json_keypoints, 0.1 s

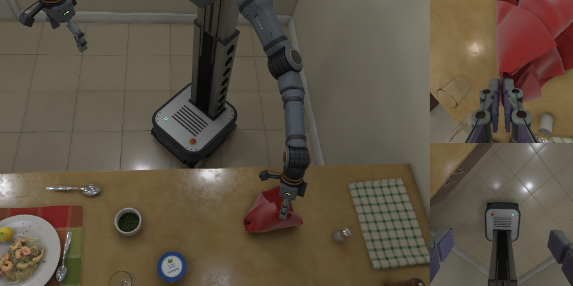R 607 27 502, 0 0 -100, 0 -100 0, 106. L 460 781 172, 32 32 -89, -88 -24 -40, 3. Camera 918 759 1295, -39 -24 -89, -66 75 8
{"right": {"points": [607.4, 27.5, 621.7, 607.1, 90.2, 501.6, 607.2, -35.7, 501.8]}, "left": {"points": [421.1, 743.1, 279.3, 449.3, 778.6, 167.6, 469.9, 784.2, 177.0]}}

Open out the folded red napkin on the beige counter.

{"right": {"points": [607.3, 27.5, 621.8, 607.1, 90.3, 501.7, 607.1, -35.7, 501.9]}, "left": {"points": [421.1, 743.1, 279.4, 450.7, 778.9, 168.3, 468.4, 783.7, 176.4]}}
